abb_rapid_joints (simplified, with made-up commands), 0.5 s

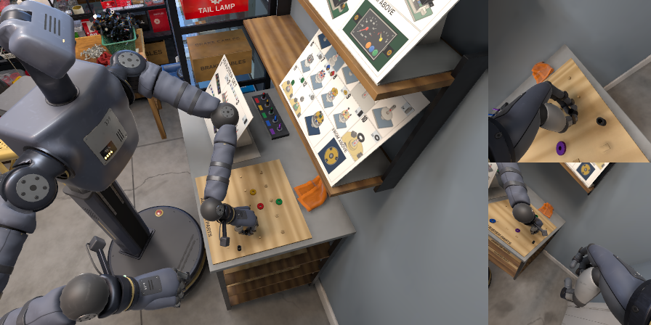R joints 36 77 -19 123 92 -73 -1, 441 -301 352, 0 0 -100, 76 64 0, 11, tips 17 28 107, 17 66 108, 6 43 74, -10 40 66, -21 39 60. L joints 68 8 -105 84 35 -88 120, 528 10 55, 0 0 -100, -85 -52 -1, 5, tips 15 -35 124, 24 -55 126, 6 -55 125, -10 -40 59, -21 -40 53. Torso joints 790. Base. Camera 662 -400 1082, -19 55 -81, 95 31 -1
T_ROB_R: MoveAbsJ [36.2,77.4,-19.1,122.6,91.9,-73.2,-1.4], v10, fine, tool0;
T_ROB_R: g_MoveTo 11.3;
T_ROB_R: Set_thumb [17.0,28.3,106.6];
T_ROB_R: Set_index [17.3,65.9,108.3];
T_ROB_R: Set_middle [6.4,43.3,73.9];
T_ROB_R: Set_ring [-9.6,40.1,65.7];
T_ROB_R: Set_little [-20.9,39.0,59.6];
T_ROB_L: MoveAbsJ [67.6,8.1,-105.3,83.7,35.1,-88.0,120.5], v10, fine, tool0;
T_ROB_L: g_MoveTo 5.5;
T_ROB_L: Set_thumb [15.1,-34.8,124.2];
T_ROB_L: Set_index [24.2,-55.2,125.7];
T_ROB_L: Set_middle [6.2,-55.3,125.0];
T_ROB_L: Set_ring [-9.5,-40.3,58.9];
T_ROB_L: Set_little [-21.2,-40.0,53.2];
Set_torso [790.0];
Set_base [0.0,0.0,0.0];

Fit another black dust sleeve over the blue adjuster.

T_ROB_R: g_MoveTo 11.6;
T_ROB_R: Set_thumb [17.0,28.4,106.6];
T_ROB_R: Set_index [17.1,65.8,108.2];
T_ROB_R: Set_middle [6.4,43.4,73.1];
T_ROB_R: Set_ring [-9.6,40.0,65.7];
T_ROB_R: Set_little [-21.3,39.1,58.9];
T_ROB_L: MoveAbsJ [73.6,24.0,-104.8,96.1,36.6,-87.7,119.2], v300, fine, tool0;
T_ROB_L: g_MoveTo 0.0;
T_ROB_L: Set_thumb [15.9,-45.2,120.4];
T_ROB_L: Set_index [22.6,-48.9,123.5];
T_ROB_L: Set_middle [5.8,-49.8,122.3];
T_ROB_L: Set_ring [-10.5,-41.9,56.0];
T_ROB_L: Set_little [-21.2,-41.2,51.6];
Set_base [0.1,0.0,0.0];
